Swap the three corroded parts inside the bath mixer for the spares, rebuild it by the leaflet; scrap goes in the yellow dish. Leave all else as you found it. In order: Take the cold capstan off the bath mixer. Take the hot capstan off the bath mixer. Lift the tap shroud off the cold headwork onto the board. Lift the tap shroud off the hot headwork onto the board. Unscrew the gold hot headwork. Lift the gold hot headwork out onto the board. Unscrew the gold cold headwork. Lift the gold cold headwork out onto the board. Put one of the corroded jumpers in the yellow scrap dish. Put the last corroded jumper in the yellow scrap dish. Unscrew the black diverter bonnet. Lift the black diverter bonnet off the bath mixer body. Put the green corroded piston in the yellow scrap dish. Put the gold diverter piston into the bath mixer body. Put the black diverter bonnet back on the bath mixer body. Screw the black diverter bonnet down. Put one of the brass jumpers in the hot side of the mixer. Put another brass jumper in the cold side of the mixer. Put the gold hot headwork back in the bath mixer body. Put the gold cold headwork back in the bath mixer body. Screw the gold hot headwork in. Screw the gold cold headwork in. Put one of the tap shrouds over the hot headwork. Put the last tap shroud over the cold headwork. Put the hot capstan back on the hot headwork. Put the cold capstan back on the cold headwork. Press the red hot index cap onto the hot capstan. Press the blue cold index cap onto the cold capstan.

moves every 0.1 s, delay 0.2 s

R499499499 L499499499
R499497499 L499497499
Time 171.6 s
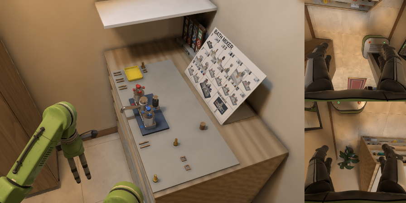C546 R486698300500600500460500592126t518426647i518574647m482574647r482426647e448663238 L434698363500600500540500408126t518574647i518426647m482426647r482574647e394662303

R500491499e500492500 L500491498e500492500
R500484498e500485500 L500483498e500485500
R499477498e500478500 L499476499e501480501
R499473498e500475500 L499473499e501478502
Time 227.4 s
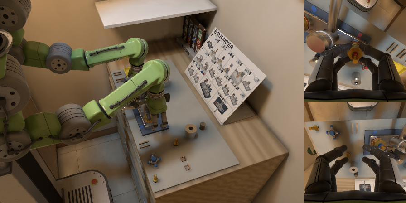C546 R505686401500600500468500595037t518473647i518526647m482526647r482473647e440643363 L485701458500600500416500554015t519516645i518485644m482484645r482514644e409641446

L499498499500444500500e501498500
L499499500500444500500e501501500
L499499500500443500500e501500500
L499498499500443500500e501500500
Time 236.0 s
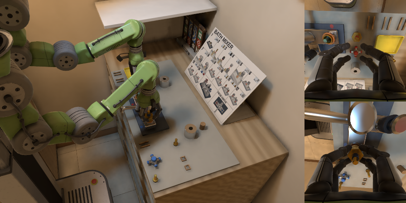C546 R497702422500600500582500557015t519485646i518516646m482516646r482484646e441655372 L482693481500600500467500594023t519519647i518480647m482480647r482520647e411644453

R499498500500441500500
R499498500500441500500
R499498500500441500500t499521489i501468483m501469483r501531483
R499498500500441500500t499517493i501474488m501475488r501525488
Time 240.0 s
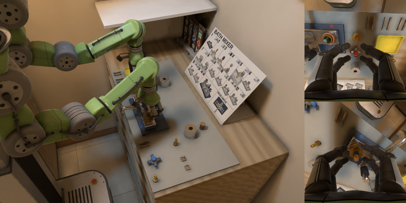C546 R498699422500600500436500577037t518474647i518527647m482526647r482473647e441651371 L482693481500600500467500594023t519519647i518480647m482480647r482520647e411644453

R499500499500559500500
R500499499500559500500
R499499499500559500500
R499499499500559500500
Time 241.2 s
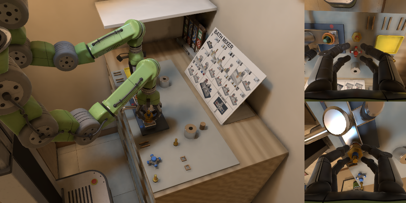C546 R497702423499600499600500490024t518480647i518520647m482521647r482479647e442659373 L482693481500600500467500594023t519519647i518480647m482480647r482520647e411644453

Rt500512495i500480492m500483492r500518492
R499499499501498500500t500514493i500477490m500479490r500521490
R499499499501488500500t500512495m500481492r500519492
R499498499500474500500t500514494i500475489m500478491r500523490
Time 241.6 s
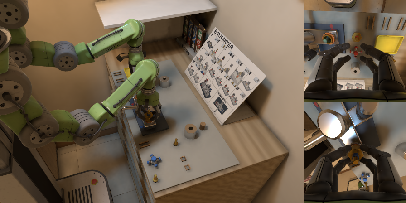C546 R497702423500600499599500488017t518484646i518518646m482517646r482483646e442659372 L482693481500600500467500594023t519519647i518480647m482480647r482520647e411644453

R499498499500459500500t500516492i500472486m500475488r500526487
R499498499500448500500t500517492
R499498499500442500500t500516492
R499498500500441500500
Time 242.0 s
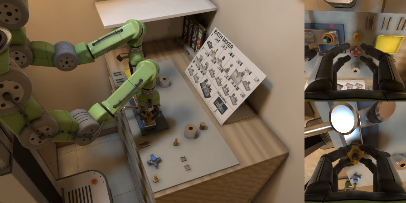C546 R497702422500600500591500542016t519485645i518517646m482516645r482483646e442658372 L482693481500600500467500594023t519519647i518480647m482480647r482520647e411644453

R499498500500441500500
R499498500500440500500
R499498500500440500500t500517492i500471486m500475488r500528487
R499498500500441500500m500474487r500528486
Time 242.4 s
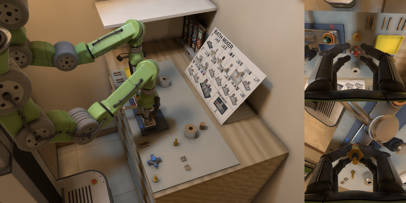C546 R497702422500600500536500593016t519485645i518517646m482516645r482483646e441656372 L482693481500600500467500594023t519519647i518480647m482480647r482520647e411644453

R499498500500441500500i500471485
R499498500500441500500t499517492m500475488
R499498499500441500500
R499498499500441500500
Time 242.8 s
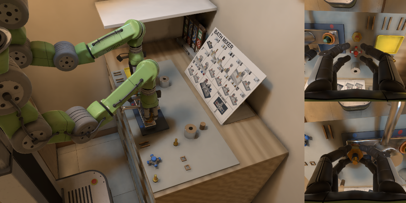C546 R497702422500600500451500587016t519485645i518517646m482515645r482483646e441654372 L482693481500600500467500594023t519519647i518480647m482480647r482520647e411644453

R499498500500441500500
R498498500500441500500i500472486r500527487
R499498500500441500500
R499498500500441500500
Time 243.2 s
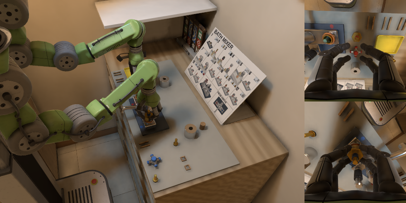C546 R498702422500600500400500508016t519485645i518517646m482516645r482483646e441651371 L482693481500600500467500594023t519519647i518480647m482480647r482520647e411644453

R498498500500441500500
R498498500500441500500
R498498500501440500500
R498498499501440500500
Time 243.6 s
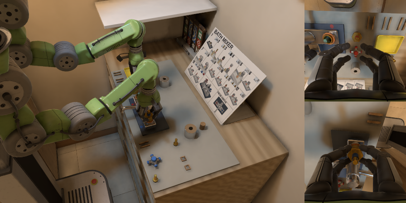C546 R498702422500600500422500437016t519485645i518517646m482516645r482483646e440648371 L482693481500600500467500594023t519519647i518480647m482480647r482520647e411644453

R498498499500441500500
R498498500500443500500t500513495i501478491m501482492r501521491
R498498500500453500500t500504499i500492498m500493498r500507498
R498498499500466500500t500499500i500501500m500501500r500499500
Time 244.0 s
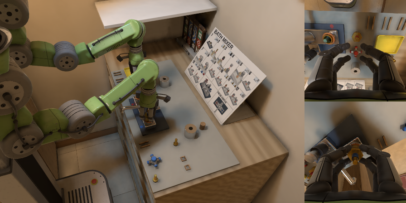C546 R498702423500600500508500400016t519485645i518517646m482516645r482483646e440645371 L482693481500600500467500594023t519519647i518480647m482480647r482520647e411644453

R499499499500482500500t500499500r500499500
R499499499500494500500t500498499i500501499m500501499r500499499
R499497499500499500500t500498500i500501500m500502500r500499500
R499494499500502500500t500494500i500505500m500506500r500495500
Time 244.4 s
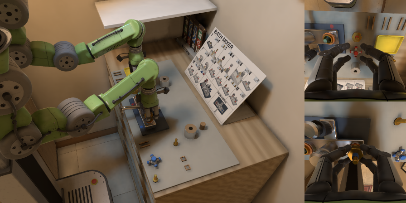C546 R497701423500600500539500408020t519483646i518520647m482518646r482481646e440644371 L482693481500600500467500594023t519519647i518480647m482480647r482520647e411644453

R499493498500512500500t499493501i500507500m500508501r500493501
R500493497500525500500t499494501
R500495497500541500500t500496501i500503500r500497500
R500497497500553500500
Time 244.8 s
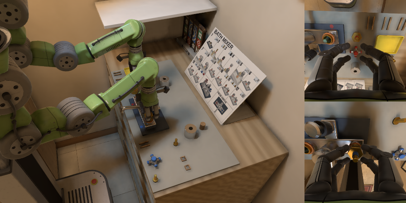C546 R497699422500600500528500404032t519477646i518525646m482524646r482476647e440644371 L482693481500600500467500594023t519519647i518480647m482480647r482520647e411644453

R499498498500558500500t500499500
R499499499500559500500
R499499499500559500500
R499500499500559500500
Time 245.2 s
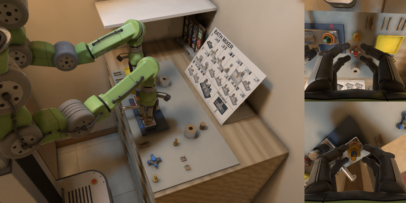C546 R498698422500600500453500412037t519474647i518527646m482526646r482474646e440647371 L482693481500600500467500594023t519519647i518480647m482480647r482520647e411644453

R499499500500559500500
R499499499500558500500
R500499499500558500500
R500500499500559500500
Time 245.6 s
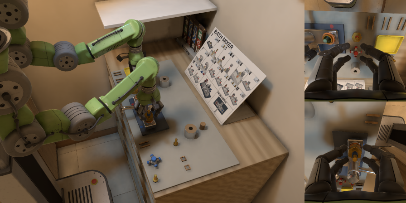C546 R498698422500600500402500479037t518474647i518527646m482526647r482474646e441651371 L482693481500600500467500594023t519519647i518480647m482480647r482520647e411644453

R499500499500560500500
R499499500500559500500
R499499500500558501500
R499499499500559500500
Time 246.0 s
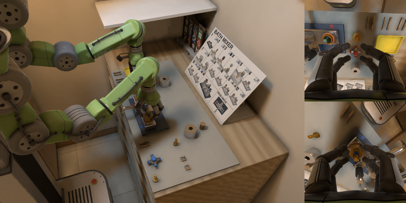C546 R498698421501600500421500561037t518474647i518527646m482526647r482474646e441654372 L482693481500600500467500594023t519519647i518480647m482480647r482520647e411644453

R499500499500559500500
R499500499500559500500
R500499499500559500500
R499499499500559500500
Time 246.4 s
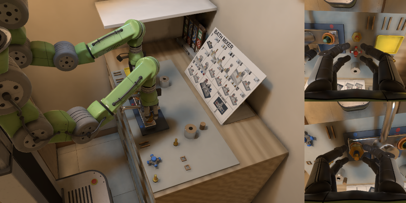C546 R498698422500600500496500600037t518474647i518527646m482526647r482474646e442657372 L482693481500600500467500594023t519519647i518480647m482480647r482520647e411644453

R499499499500559500500
R499500499500559500500
R499502500500559500500
R499504502500557500500t500503500i500498500m500497500r500502500
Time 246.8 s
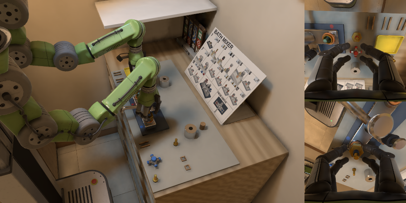C546 R498698422500600499574500567037t518474647i518527646m482526647r482474646e443659373 L482693481500600500467500594023t519519647i518480647m482480647r482520647e411644453

R498506502500547500500t500508500i500492500m500492500r500508500
R498507501500534500500t500505500i500490500m500490500r500510500
R499504500500518499500t500505500i500495500m500495500r500505500
R499501499t500502500i500499500
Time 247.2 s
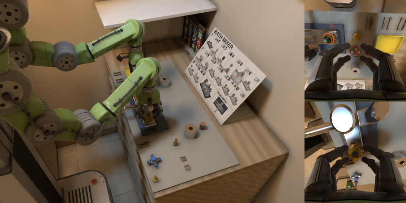C546 R497700423499600499600501498027t518479647i518523647m482522647r482478646e443661373 L482693481500600500467500594023t519519647i518480647m482480647r482520647e411644453

R499500499501501500500t500508497i500489496m500489496r500512496
R499499499t500518492i500474488m500474488r500526488
R499499499500498500500t500523488i500465481m500465481r500535481
R499499499500487500500m500467482
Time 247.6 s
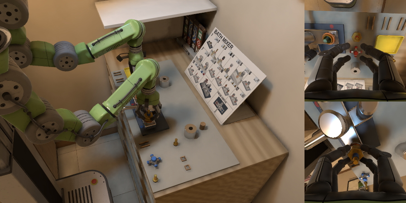C546 R497701423500600500599500488018t518484645i518518646m482517646r482482646e443661373 L482693481500600500467500594023t519519647i518480647m482480647r482520647e411644453

R499498499500474500500t500517491i500471485m500472485r500530484
R499498499500459500500t500512495i500478490m500479490r500523489
R499498499500448500500i500477490r500524489
R499498499501442500500t499514493i500475488m500476488r500526487
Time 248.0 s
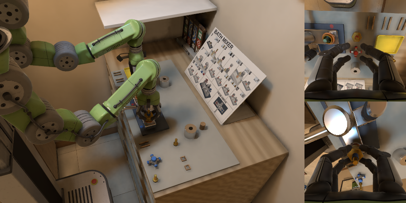C546 R497702423500600499599500514016t519486645i518517645m482515645r482483646e443661373 L482693481500600500467500594023t519519647i518480647m482480647r482520647e411644453

R499498499501441500500t499517492i500471486m500472486r500530485
R499498499500441500500t499520490i500468483m500470483r500533482
R499498500500441500500i500467482m500468482r500534481
R499498500500441500500
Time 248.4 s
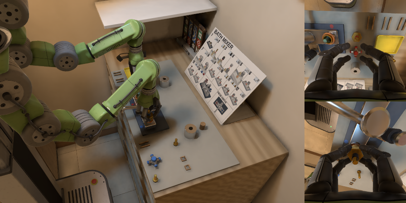C546 R497701422500600500555500583016t519485645i518517645m482516645r482483646e442660373 L482693481500600500467500594023t519519647i518480647m482480647r482520647e411644453

R499498499501441500500i500468483m500469483
R499498499501441500500r500533482
R499498500500441500500
R499498500500440500500
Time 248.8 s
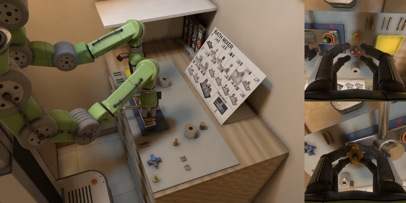C546 R497701422500600500472500596015t519486645i518517645m482515645r482483646e442658372 L482693481500600500467500594023t519519647i518480647m482480647r482520647e411644453

R499498500500441500500
R499498500501441500500
R499498500501441500500
R499498500500441500500
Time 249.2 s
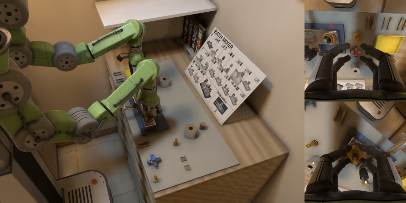C546 R497701422500600500408500540015t519485645i518517645m482515645r482483646e441655372 L482693481500600500467500594023t519519647i518480647m482480647r482520647e411644453

R498498500500441499500
R498498500500440500500
R498498500500441500500
R498498500501441500500
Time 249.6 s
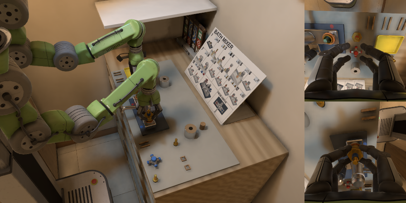C546 R498701422500600500416500446015t519485645i518517645m482515645r482483646e441653372 L482693481500600500467500594023t519519647i518480647m482480647r482520647e411644453

R498498500501440500500
R498498500500441500500
R498498500500443500500t500515494i500476489m500477489r500526488
R498498499500453500500t500505498i500491497m500492497r500509497
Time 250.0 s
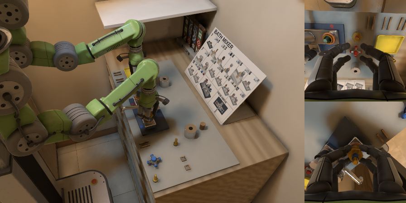C546 R498701422500600500477500403015t519485645i518517645m482515645r482483646e441650371 L482693481500600500467500594023t519519647i518480647m482480647r482520647e411644453

R498498499500466500500t500499500i500501500m500501500r500499500
R498499499500481500500t500499500r500499500
R499498499t500498500i500501500m500501500r500499500
R499497499t500498500i500501500m500501500r500499500
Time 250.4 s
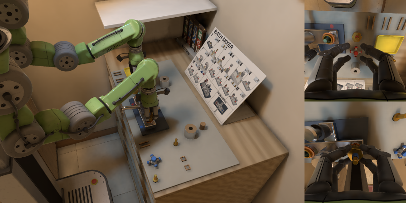C546 R497701423500600500537500407019t519484645i518519646m482517646r482481646e440648371 L482693481500600500467500594023t519519647i518480647m482480647r482520647e411644453

R499495499500502500500t499494500i500504500m500506500r500495500
R499493498500512500500t499492501i500506500m500509500r500493500
R500493497500525500500m500507500r500495500
R500495497500541500500t500496501i500503500r500497500
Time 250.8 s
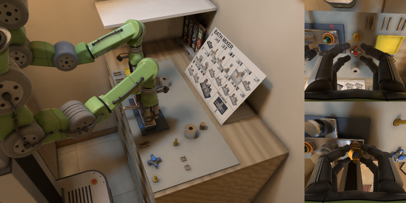C546 R497700423500600500537500407027t519480645i518522646m482521646r482478646e441647371 L482693481500600500467500594023t519519647i518480647m482480647r482520647e411644453

R500496497500553500500
R500498498500558500500
R500499499500559500500
R499499500500559500500
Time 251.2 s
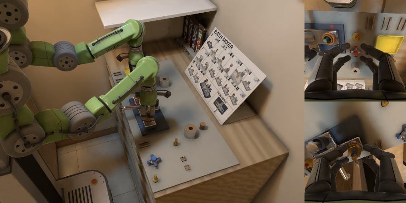C546 R498698422500600500474500404036t518474646i518526646m482526646r482474646e441650371 L482693481500600500467500594023t519519647i518480647m482480647r482520647e411644453

R499499499500559500500
R499500499500559500500
R499500499500559500500
R499500499500559500500
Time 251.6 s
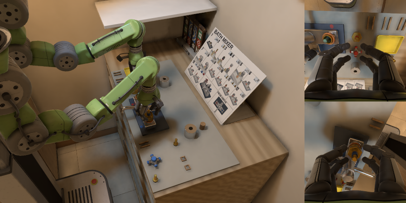C546 R498698422500600500405500468036t519474646i518526646m482526646r482474646e441653371 L482693481500600500467500594023t519519647i518480647m482480647r482520647e411644453

R499499499500559500500
R499499500500559501500
R499499500500558501500
R500499499500558500500
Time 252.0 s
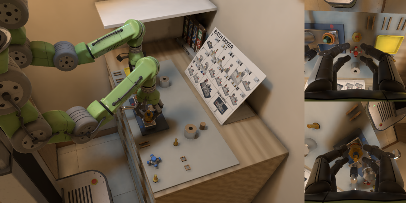C546 R498698422501600500410500543036t519474646i518526646m482526646r482474646e442656372 L482693481500600500467500594023t519519647i518480647m482480647r482520647e411644453

R499500499500559500500
R499499499500559500500
R499499499500559500500
R500499499500559500500
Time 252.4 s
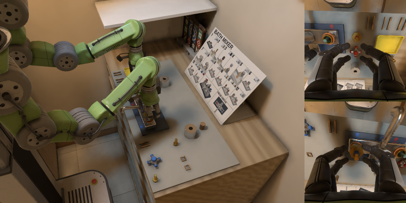C546 R498698422500600500475500597036t519474646i518526646m482526646r482474646e442658373 L482693481500600500467500594023t519519647i518480647m482480647r482520647e411644453

R499500499500558500500
R499500499500558500500
R499499500500559500500
R499501500500559500500
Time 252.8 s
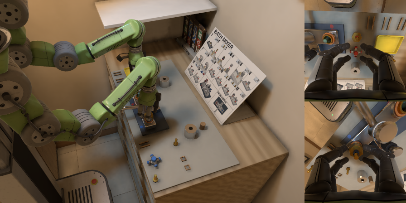C546 R498698422500600500558500582036t519474646i518526646m482526646r482474646e443660373 L482693481500600500467500594023t519519647i518480647m482480647r482520647e411644453

R498504501500557500500t500502500i500498500m500498500r500502500
R498506501500547500500t500508500i500492500m500493500r500508500
R499507501500534500500t500503499i500496499m500496499r500504499
R499505500500518500500t500515495i500478493m500479493r500522493
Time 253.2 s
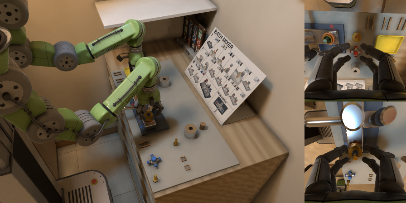C546 R497699422500600499599500511034t518475646i518525646m482525646r482475646e443662374 L482693481500600500467500594023t519519647i518480647m482480647r482520647e411644453

Rt500503500i500497500m500498500r500503500
Ri500503501m500503502r500497501
Rt500508497i500484494m500486495r500517494
R499500499500498500500t500523488i500464480m500465481r500536480
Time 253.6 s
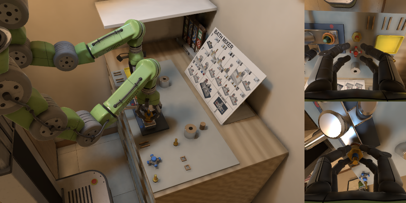C546 R497701423500600499599500488020t519483645i518519646m482518645r482481646e443662374 L482693481500600500467500594023t519519647i518480647m482480647r482520647e411644453

R499499499501488500500t500525486i500460476m500462478r500539477
R499498499501475500500t500520490i500467482m500470484r500532483
R499498499500459499500t499519491i500468483m500471485
R498498499500447499500m500472485
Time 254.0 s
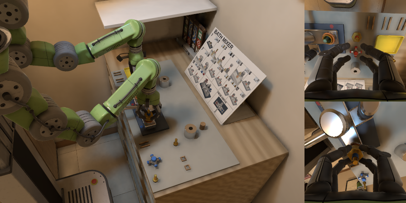C546 R497701422499600500600501500015t519486644i518517645m482515644r482483645e443662373 L482693481500600500467500594023t519519647i518480647m482480647r482520647e411644453

R499498499500442500500t499520490i500466482m500470484r500533482
R499498499500441500500t500523488i500463478m500466480r500537479
R499498499500441500500t500526485i500459474m500462477r500540475
R499498499500441500500t499527484i500458472m500461475r500542473
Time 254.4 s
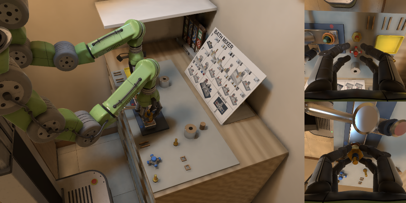C546 R497701422500600499572500570015t519485644i518517645m482515644r482483645e443662373 L482693481500600500467500594023t519519647i518480647m482480647r482520647e411644453

R499498499500441500500
R499498499500441500500i500459473m500462476r500541474
R499498500500441501500
R499498500500441500500
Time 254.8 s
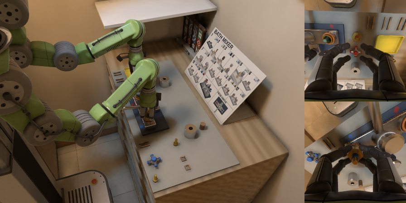C546 R497701422501600500493500600015t519486644i518516645m482515644r482483645e442660373 L482693481500600500467500594023t519519647i518480647m482480647r482520647e411644453

R499498499501441500500
R499498500500441500500
R499498500500441500500
R499498500500441500500
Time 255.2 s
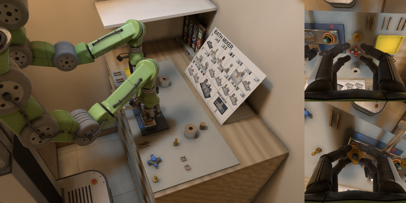C546 R497701422500600500413500549015t519486644i518516645m482515644r482483645e442658372 L482693481500600500467500594023t519519647i518480647m482480647r482520647e411644453

R499498500500441500500
R499498500500441500500
R498498500500441500500
R498498500500441500500
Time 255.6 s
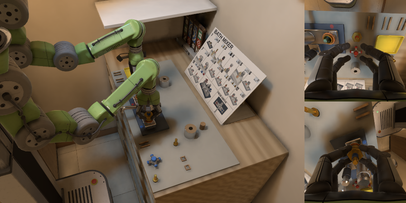C546 R498701422500600500403500476015t519486644i518516645m482515644r482483645e442656372 L482693481500600500467500594023t519519647i518480647m482480647r482520647e411644453

R498498500500441500500
R498498500500441500500
R498498500501441500500
R498498499501443500500t499520489i500467481m500470484r500532483
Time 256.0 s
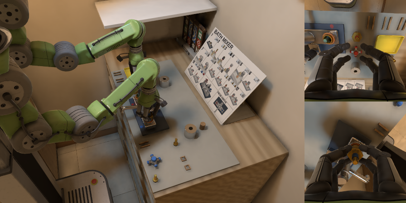C546 R498701422500600500456499410015t519486644i518517645m482515644r482483645e441653372 L482693481500600500467500594023t519519647i518480647m482480647r482520647e411644453

R498498499500453500500t500507497i500487496m500489496r500512496e499490499 Le501501501
R498498500500466499500t500499500i500500501m500501500r500500501
R498499500500481500500t500499500i500501500r500499500
R498499499t500498500i500501500m500501500r500499500
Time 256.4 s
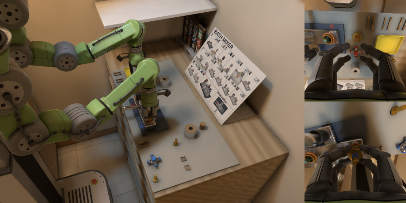C546 R498701422500600500529500404016t519485644i518517645m482516645r482483645e441650371 L482693481500600500467500594023t519519647i518480647m482480647r482520647e411644453

R499497499t500498500i500500499m500501499r500498499
R499495499500502500500t500495500i500503499m500505500r500495499
R500493498500512500500t499493501i500505500m500507501r500494500
R500493497500524500500t499493501i500506500m500507501r500495501
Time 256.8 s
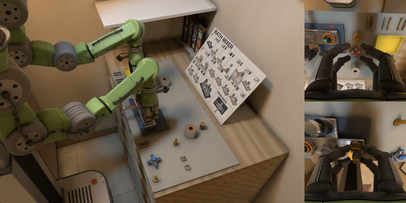C546 R497700423499600500539500408022t519482645i518521646m482519645r482480645e441649372 L482693481500600500467500594023t519519647i518480647m482480647r482520647e411645453

R500494497500539499500t499495502i500504501m500504501r500497501
R500497497500550499500m500502501r500498501
R500498498500556500500t500499501
R500499499500556500500
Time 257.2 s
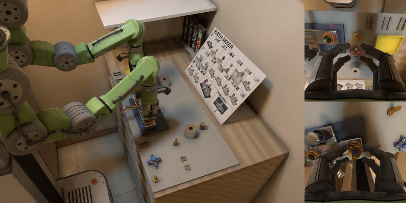C546 R497697422500600500497500400036t518474646i518526646m482525646r482475646e441651371 L482693481500600500467500594023t519519647i518480647m482480647r482520647e411645453

R499499499500557500500
R499500499500556500500
R499499499500557500500
R499499499500557500500
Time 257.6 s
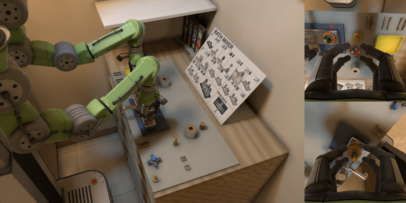C546 R498697422500600500418500443037t518474647i518527646m482526647r482474646e442653372 L482693481500600500467500594023t519519647i518480647m482480647r482520647e411645453

R499499499500556500500
R499500499500557500500
R499500500500557500500
R499500499500556500500
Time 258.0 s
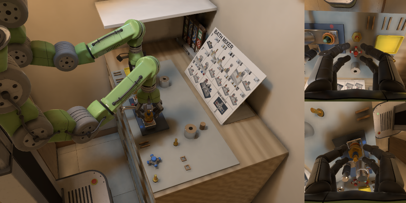C546 R498697422500600500401500514037t518474647i518527646m482526647r482474646e442656372 L482693481500600500467500594023t519519647i518480647m482480647r482520647e411645453

R499499499500556500500
R499499499500556500500
R499499500500557500500
R499499499500557500500
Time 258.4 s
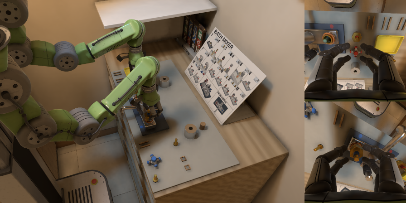C546 R498697422501600500444500583037t518474647i518527646m482526647r482474646e442658373 L482693481500600500467500594023t519519647i518480647m482480647r482520647e411645453

R500499499500556500500
R500500500501554500500
R499502500501545500500
R498505501500533500500t500503500i500498500m500497500r500503500
